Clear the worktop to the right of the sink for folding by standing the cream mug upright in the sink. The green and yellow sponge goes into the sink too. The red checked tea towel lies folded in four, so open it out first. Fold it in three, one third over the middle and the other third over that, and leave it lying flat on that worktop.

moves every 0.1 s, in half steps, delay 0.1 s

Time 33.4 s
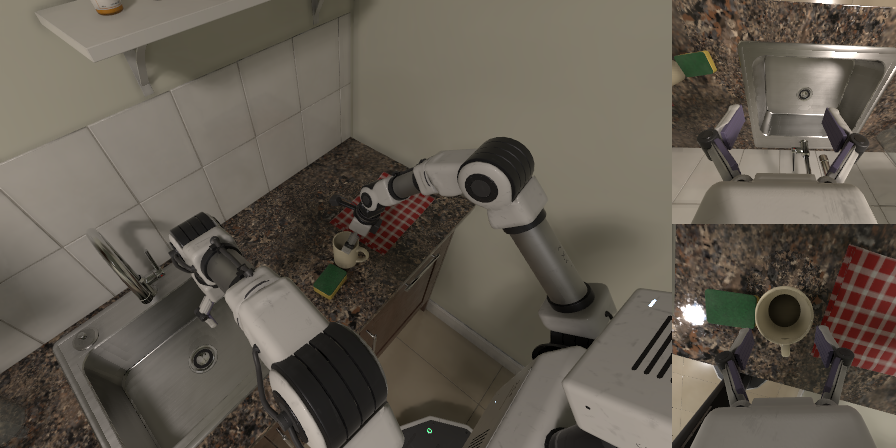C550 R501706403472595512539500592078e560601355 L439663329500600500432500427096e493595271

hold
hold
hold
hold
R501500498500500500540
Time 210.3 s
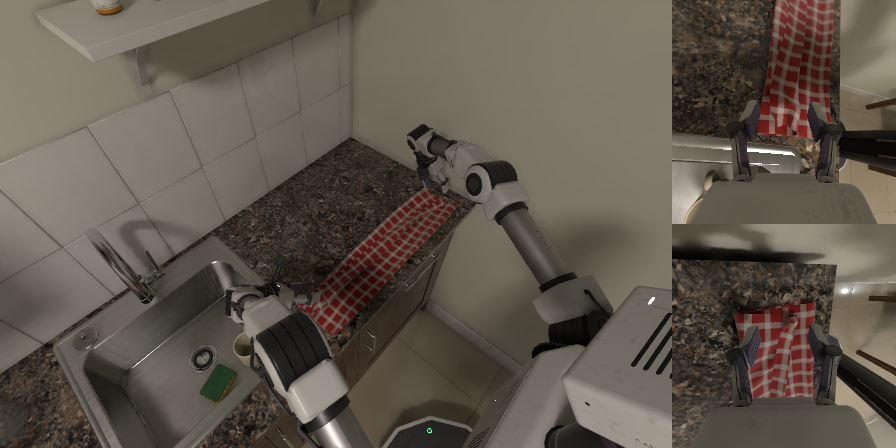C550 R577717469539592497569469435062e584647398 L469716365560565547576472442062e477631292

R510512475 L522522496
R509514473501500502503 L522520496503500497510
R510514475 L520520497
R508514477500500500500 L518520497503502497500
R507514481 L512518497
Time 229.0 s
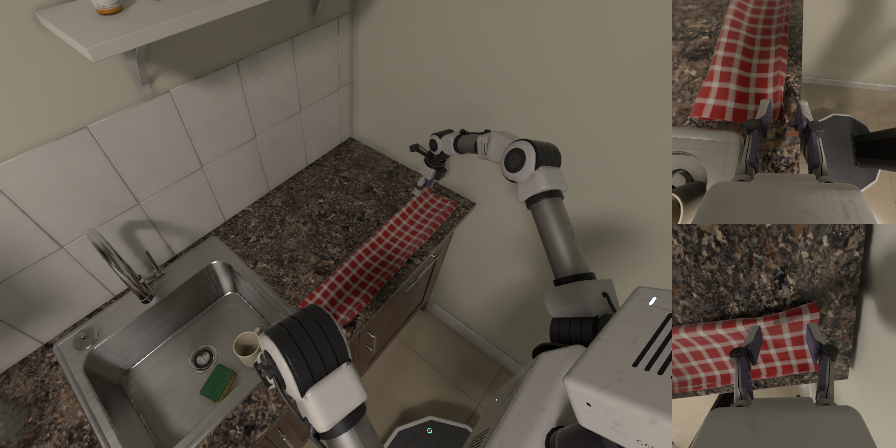C550 R566720470490599512575500566057e601633397 L487720340554558561576497435030e484616287

R498532499 L487480506
R501530498 L494488502
R501528496 L498494499
R501520498500500500497
R501516496
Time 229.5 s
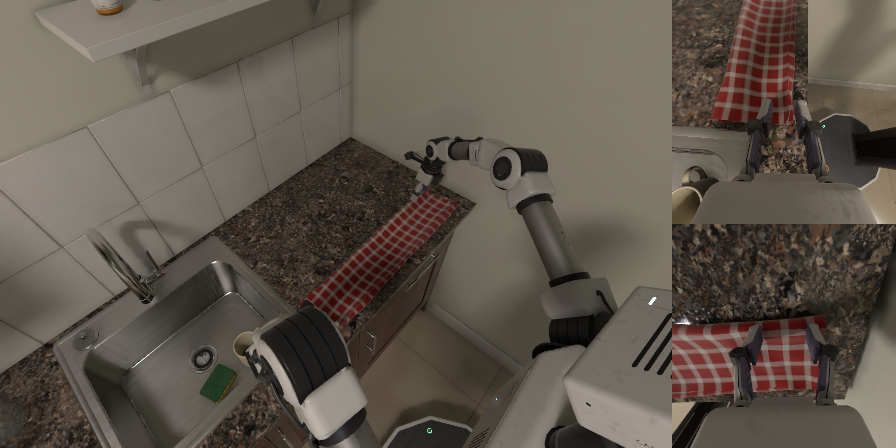C550 R565728471489599511569500573057e598639399 L484715342554558561576497435030e484614285

R501512496
hold
hold
hold
hold
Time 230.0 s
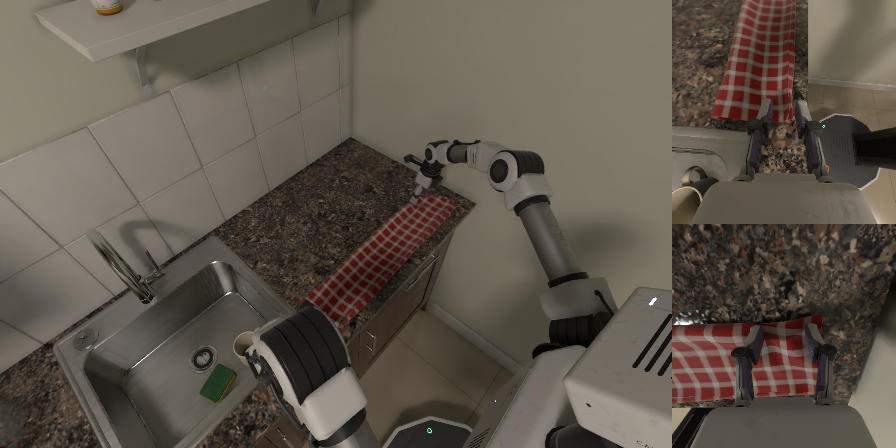C550 R565731471489599510568500573054e597641399 L484715342554558561576497435030e483614285

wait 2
R501484498
R501468498
R498460494
R492460488
R477460471502500499503
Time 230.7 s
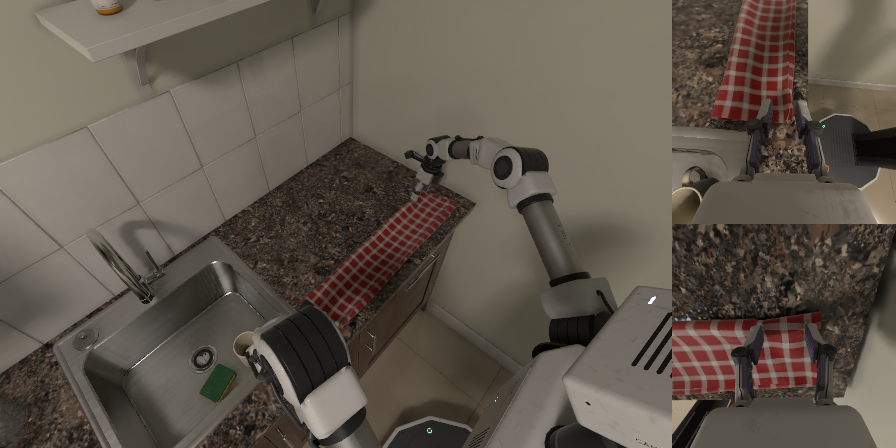C550 R564726471489599510569500573054e598638399 L484715342554558561576497435030e483614285

R460462453502500499503
R450468441500500500500
R447478438
R445490436
R443498437
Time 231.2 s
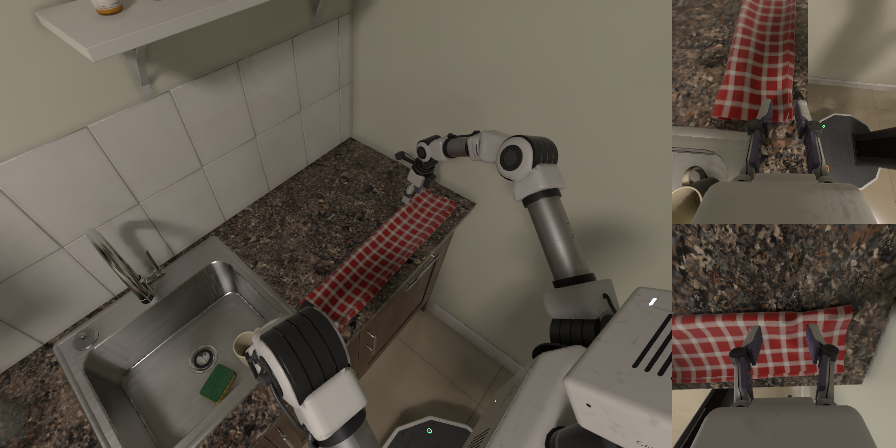C550 R553718459489599511569499573057e596626394 L484715342554558561576497435030e483614285

R448502440
R453502444
R468500459
R481500476
R493498490
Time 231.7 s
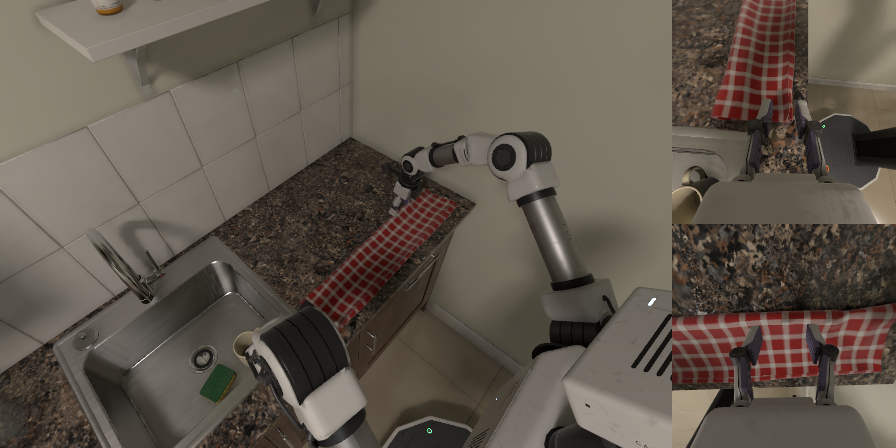C550 R542719447489599511569499573057e588620389 L484715342554558561576497435030e484614285

hold
hold
hold
R502474493500500500503 L489476491500500500510
R506452492500500500506 L478452481500500500518
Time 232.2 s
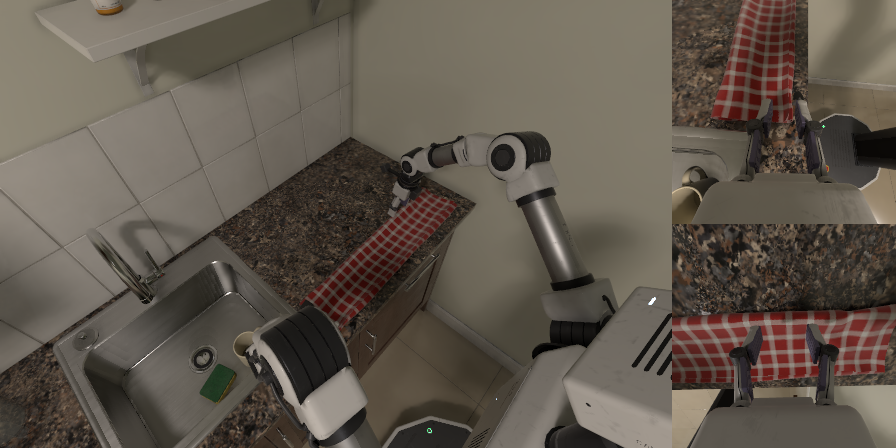C550 R542718446489599511569500573059e588619388 L483714342554558561576497435030e483613284

R511436489 L469440471
R519434484502500501504 L465440464502500499513
R528434482503500503500 L454444455
R538434479503500503505 L445446443500500500509
R541434476504500505500 L441448437
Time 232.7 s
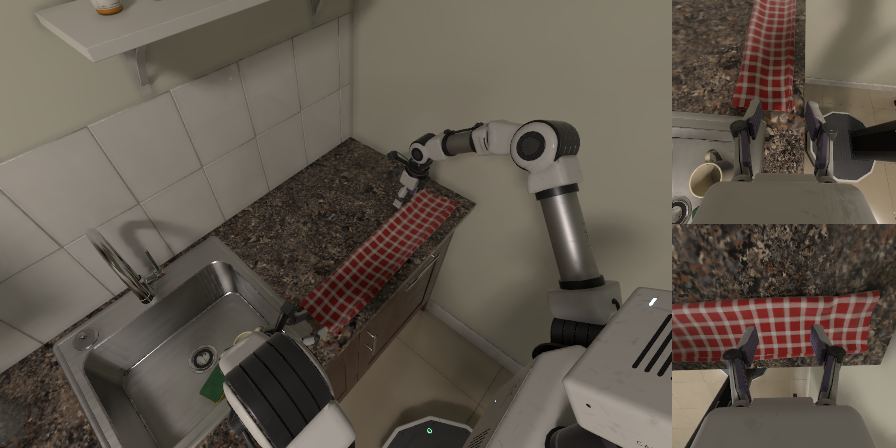C550 R546704444487598512569500573070e596611385 L474701334554557561576497435059e478605272

R543434476505500505504 L441448435498500501508
R545434475505500503500 L441448435
R543434476503500503504 L443448435500500500509
R540438479503500503500 L444452441
R536446480503500503500 L452458447
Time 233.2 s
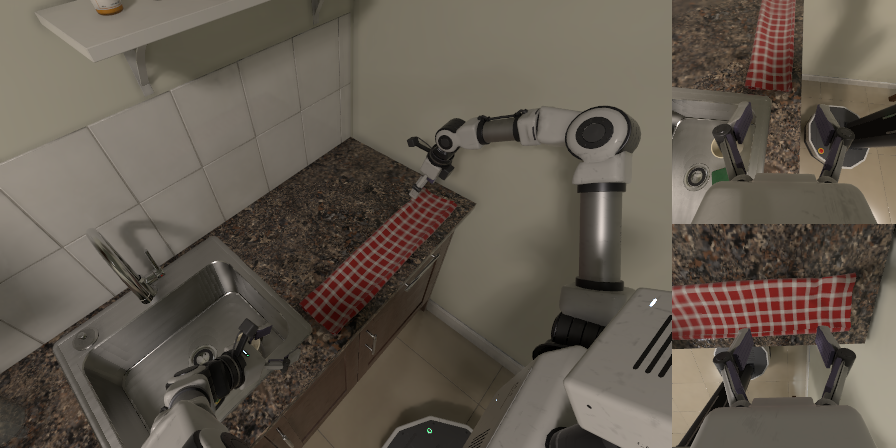C550 R557687438482597516568500573080e616602379 L459688318554557562576497436080e467599247

R525462487502500501500 L465472462498502501500
R514478492 L480484479
R507492496 L492494492
hold
hold
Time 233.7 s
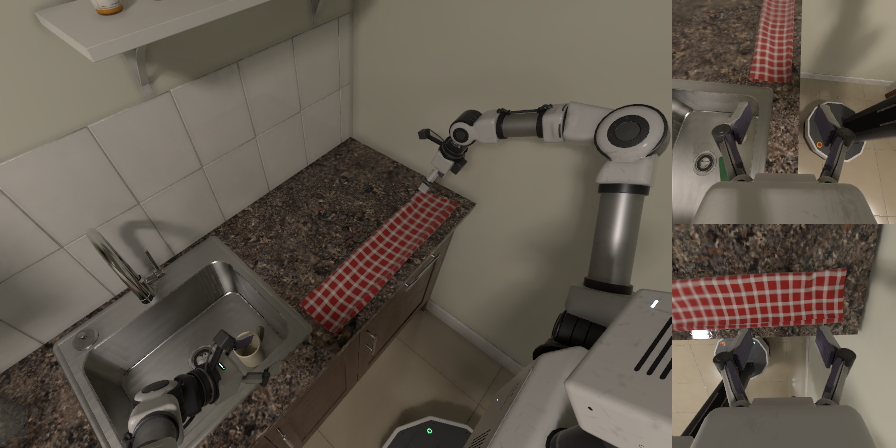C550 R561681436481597518568500573080e625600375 L452683311555558561576497435080e463598235

hold
hold
hold
R499498498
hold
hold
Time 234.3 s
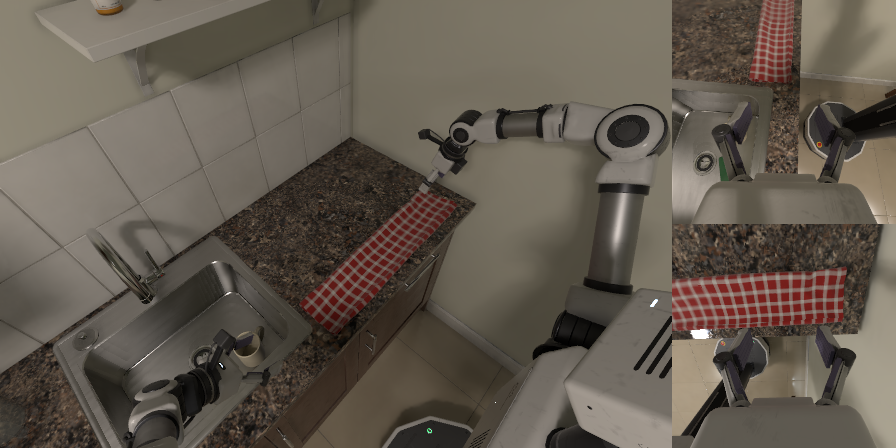C550 R561681436481597518568500573080e625600375 L453683311554558561576497435080e463598235

hold
hold
hold
R501498498
hold
